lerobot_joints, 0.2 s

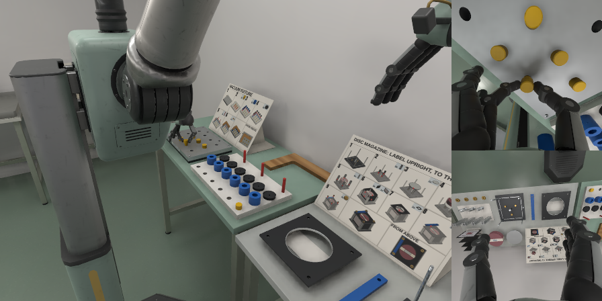R joints -3 144 -3 89 -83 55 2, 402 -537 499, 0 0 -100, 0 100 0, 126, tips 0 -75 145, 23 74 147, 0 74 147, -23 74 147. L joints 95 79 -122 104 -64 -6 -111, 398 484 43, 0 1 -100, 71 -70 -1, 18, tips 0 19 144, 23 -78 145, 0 -17 146, -23 -79 145. Torso joints 849. Base. Camera -68 -729 622, 45 77 -45, 87 -50 1
{"right_j1.pos": -3.2, "right_j2.pos": 144.4, "right_j3.pos": -3.1, "right_j4.pos": 88.5, "right_j5.pos": -83.4, "right_j6.pos": 54.5, "right_j7.pos": 2.0, "right_grip.pos": 100, "right_thumb_x.pos": 0.0, "right_thumb_y.pos": -75.3, "right_thumb_z.pos": 145.1, "right_index_x.pos": 23.0, "right_index_y.pos": 73.6, "right_index_z.pos": 146.7, "right_middle_x.pos": 0.0, "right_middle_y.pos": 73.6, "right_middle_z.pos": 146.7, "right_ring_x.pos": -23.0, "right_ring_y.pos": 73.6, "right_ring_z.pos": 146.7, "left_j1.pos": 95.1, "left_j2.pos": 79.1, "left_j3.pos": -122.2, "left_j4.pos": 104.3, "left_j5.pos": -63.6, "left_j6.pos": -6.0, "left_j7.pos": -111.1, "left_grip.pos": 14, "left_thumb_x.pos": 0.0, "left_thumb_y.pos": 19.3, "left_thumb_z.pos": 144.3, "left_index_x.pos": 23.0, "left_index_y.pos": -78.1, "left_index_z.pos": 144.6, "left_middle_x.pos": 0.0, "left_middle_y.pos": -16.5, "left_middle_z.pos": 146.2, "left_ring_x.pos": -23.0, "left_ring_y.pos": -79.0, "left_ring_z.pos": 145.0, "t1.pos": 848.9, "forward.pos": 0.0, "left.pos": 0.0, "turn_left.pos": 0.0}

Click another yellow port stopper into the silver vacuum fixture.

{"right_j1.pos": -3.2, "right_j2.pos": 144.4, "right_j3.pos": -3.1, "right_j4.pos": 88.5, "right_j5.pos": -83.4, "right_j6.pos": 54.5, "right_j7.pos": 2.0, "right_grip.pos": 100, "right_thumb_x.pos": 0.0, "right_thumb_y.pos": -75.3, "right_thumb_z.pos": 145.1, "right_index_x.pos": 23.0, "right_index_y.pos": 73.6, "right_index_z.pos": 146.8, "right_middle_x.pos": 0.0, "right_middle_y.pos": 73.6, "right_middle_z.pos": 146.8, "right_ring_x.pos": -23.0, "right_ring_y.pos": 73.6, "right_ring_z.pos": 146.8, "left_j1.pos": 94.4, "left_j2.pos": 78.8, "left_j3.pos": -122.4, "left_j4.pos": 104.0, "left_j5.pos": -62.7, "left_j6.pos": -6.2, "left_j7.pos": -111.2, "left_grip.pos": 3, "left_thumb_x.pos": 0.0, "left_thumb_y.pos": 4.8, "left_thumb_z.pos": 138.7, "left_index_x.pos": 23.0, "left_index_y.pos": -77.9, "left_index_z.pos": 144.7, "left_middle_x.pos": 0.0, "left_middle_y.pos": 4.9, "left_middle_z.pos": 136.7, "left_ring_x.pos": -23.0, "left_ring_y.pos": -78.8, "left_ring_z.pos": 145.1, "t1.pos": 848.9, "forward.pos": 0.0, "left.pos": 0.2, "turn_left.pos": 0.0}
